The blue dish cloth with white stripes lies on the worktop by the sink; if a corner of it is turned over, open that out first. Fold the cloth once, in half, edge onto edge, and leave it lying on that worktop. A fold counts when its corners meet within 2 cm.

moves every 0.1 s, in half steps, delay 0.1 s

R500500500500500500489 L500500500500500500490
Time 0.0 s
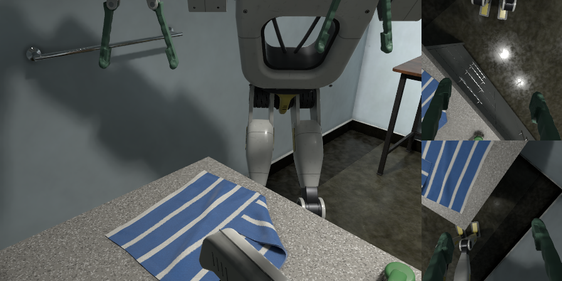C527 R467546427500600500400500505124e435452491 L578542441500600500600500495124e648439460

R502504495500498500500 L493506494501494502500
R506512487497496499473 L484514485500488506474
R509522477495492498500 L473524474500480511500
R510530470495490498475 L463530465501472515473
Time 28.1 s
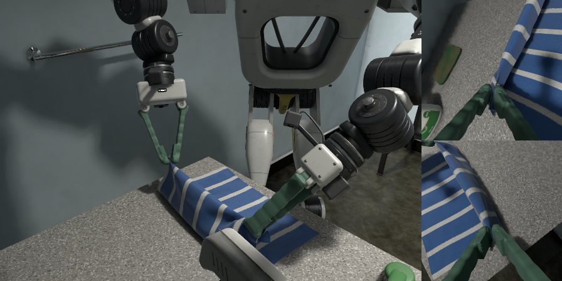C527 R484594412512587452403500476002e423484483 L521596363428567486541559570002e621518435

R554510539 L544504530529500476500
R555508539 L545506534529500476500
R557508538 L550504535530500478500
R551506534 L548504531527500481500e477488507
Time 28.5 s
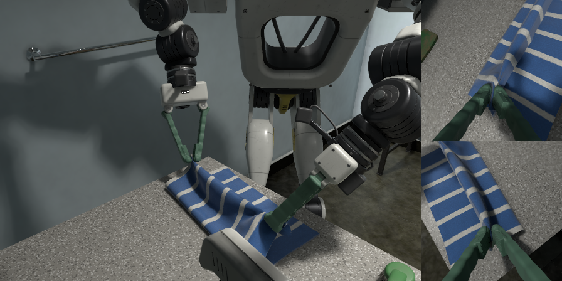C527 R496597420512587451403500476002e430483474 L530597370439579501548536580002e616514436

R542504527 L540502526521500483500e481490505
R526502518 L525500516513502489500e487494505
hold
hold
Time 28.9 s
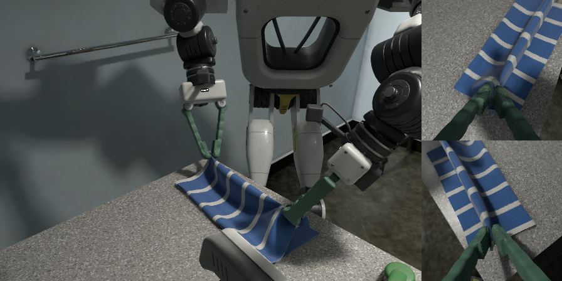C527 R503597425512587451403499476002e435482469 L537598374447584512552521583002e614512437

hold
hold
hold
R500500500
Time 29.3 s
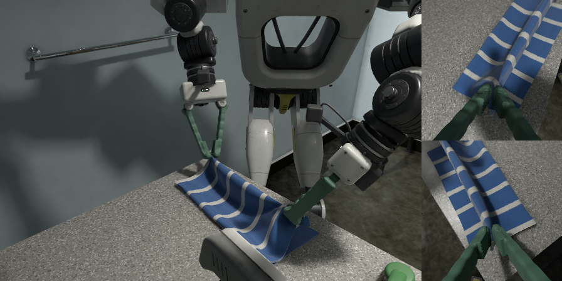C527 R503598425512587451403500476002e435482469 L537598374447584512552521583002e614512437

hold
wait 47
Le507492495
hold
R510506505e502516493 L506504504503500497500
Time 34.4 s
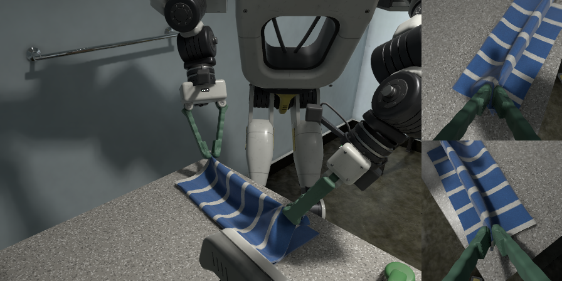C527 R503598425512587452403500476002e435482469 L537598374447584512552521583002e614512436

R523514510500502500500e511532479 L511510513508500493500
R535526514e526538462 L521522522512502491500
R542534516500502500500e536544454 L530532527512502491500
R538532515e533544462 L531534525508502493500
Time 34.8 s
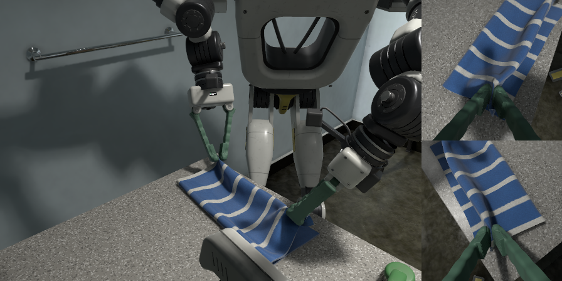C527 R508601427511587451403500476002e438487465 L540601377451585517553514584002e613513437

R527526515e523532472 L524532519
R514518510e518518485 L512518510
R507512506499500498518e509510495 L507512508500500500518
R497508503e495504504 L501508497
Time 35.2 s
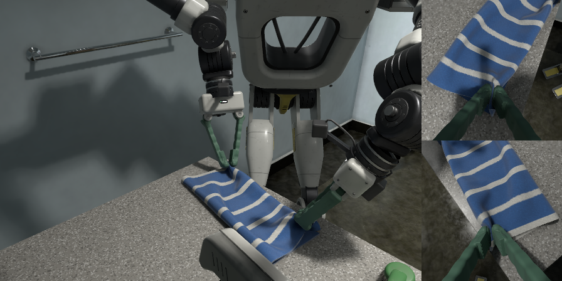C527 R514607430511587451403500477003e444494458 L545607381453586520554510584002e617513435

R487500499500500500531e482502513 L495500487500500500532
R481496494 L488492481
R480500497 L489498487
R488496496 L490496491
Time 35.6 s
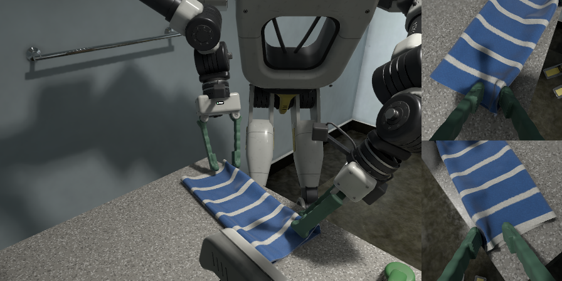C527 R510607430511587451403500477034e440495461 L543606378453586520554510584034e612518438

R496496500 L496494495
R503486501 L504488499
R505474502500500500481 L507478502500500500481
R513470506 L511474506
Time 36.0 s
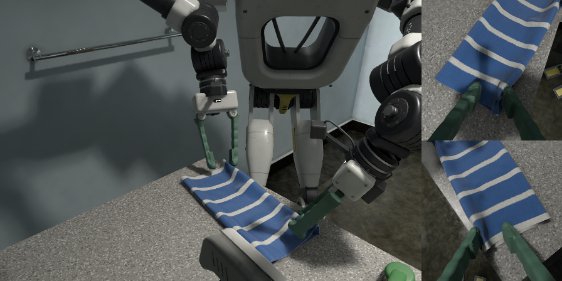C527 R510604430512587451403500477034e439492462 L543604378453586520554510584034e612516438

R519476512500500500466 L518478513500500500466
R522492513e531490480 L519490510
R520506507e523512481 L516504509
R508520505e501538491 L508520503
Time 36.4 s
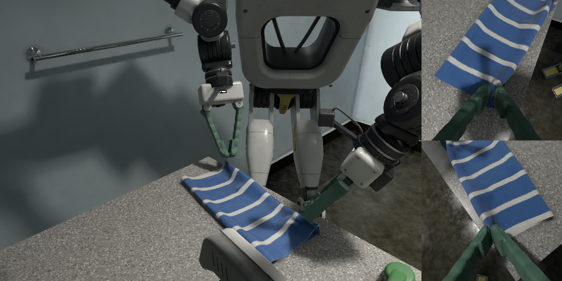C527 R515601432512587451403500477000e445490458 L547601380453586519554511584000e619509435

R493528503e481546505 L500528494
R484530502e475540514 L495530487
R484524502e478526515 L495524487
R489520504e482522513 L498520490
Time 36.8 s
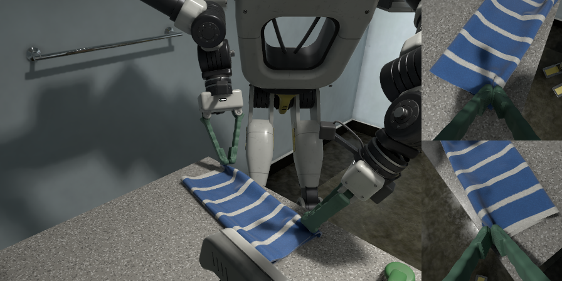C527 R512607433511587452403500477000e441498460 L547607378453586520554510584000e615517437

R494512500e489516511 L499512492
R496510501 L500512496
hold
hold
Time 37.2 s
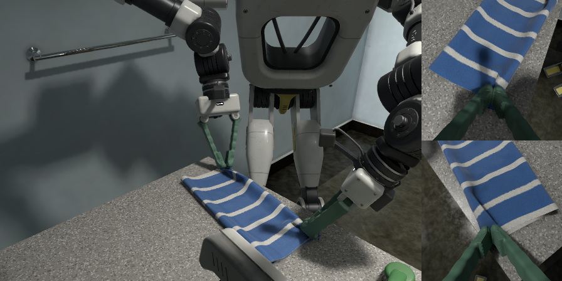C527 R511609433512586451403500477000e439500461 L547608377453586520554510584000e612521438

hold
R499496498 L499498498
R499486498500500500519 L500488500500500500520
R499466498 L502466499
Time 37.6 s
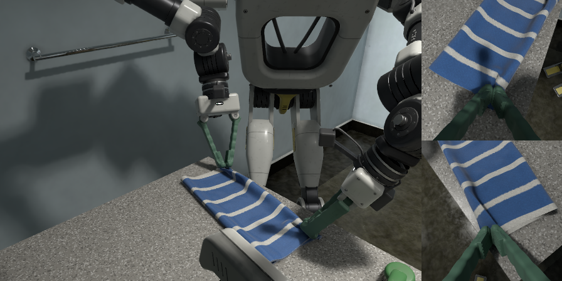C527 R511608433512587451403500477000e439499461 L546607377453586520554510584000e613519438

R501448502500500500539 L505446502500500500540
R503438501 L508436505
R503440501501500502535 L512438510500500500540
R500442500e506450510 L515440511
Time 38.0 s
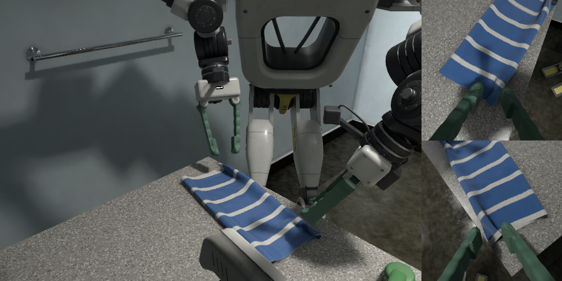C527 R511596433512586451403500477047e440487463 L548595378453586519554511584042e620506435

R499442498500500500513e498452518 L517442511500500500517
R499450498e498458518 L516452509
R499464503 L516468513
R501476497 L508472503
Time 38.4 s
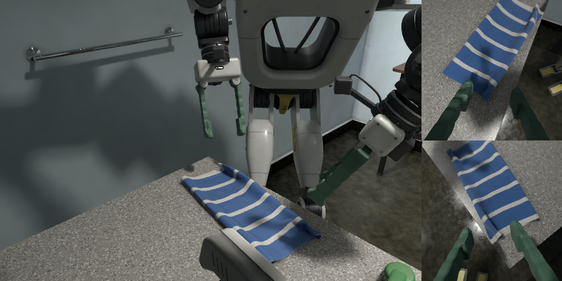C527 R511586433512586451403500477060e440480465 L551586380453586519554511584059e626497434

R499494498
hold
hold
hold
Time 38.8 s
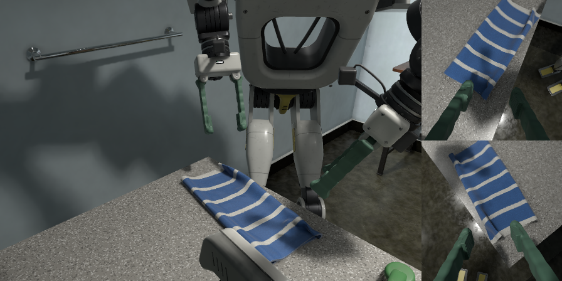C527 R511584432512587451403500477060e440478467 L552584380453586519554511584059e628495434

R501500502
hold
hold
hold
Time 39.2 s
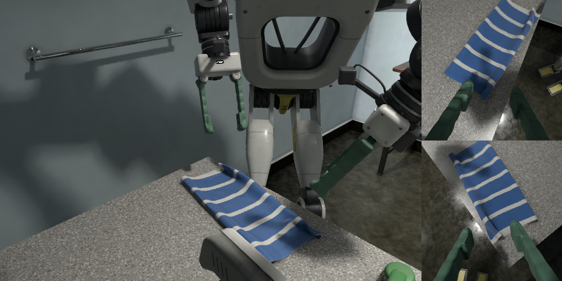C527 R511584433512586451403500477060e440478467 L552584380453586519554511584059e628495434

hold
hold
hold
hold
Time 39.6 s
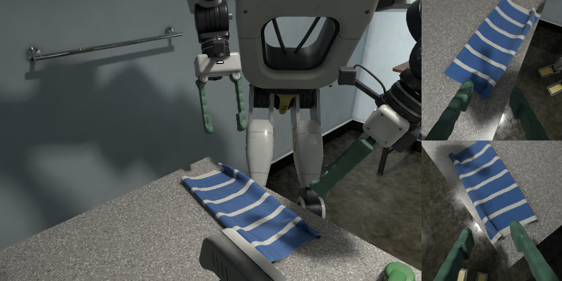C527 R511584433512586451403500477060e440478467 L552584380453586519554511584059e628495434

hold
hold
hold
hold
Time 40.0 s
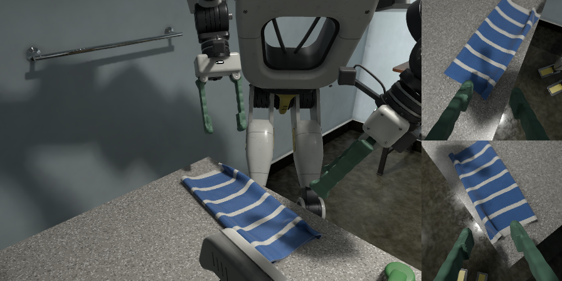C527 R511584433512586451403500477060e440478467 L552584380453586519554511584059e628495434

done
